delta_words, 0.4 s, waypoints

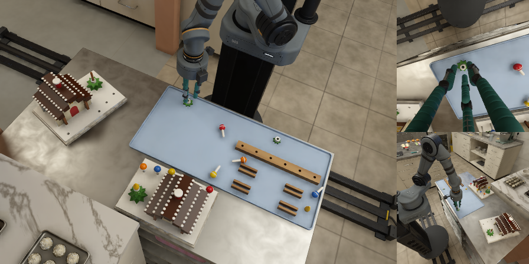R 47 957 742, 0 100 0, 100 0 2, 31. Base. Camera 1008, 7 85 52, 100 -8 0

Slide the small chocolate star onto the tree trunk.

R left 1 down 24 near 1 tipaway 0 B500500500
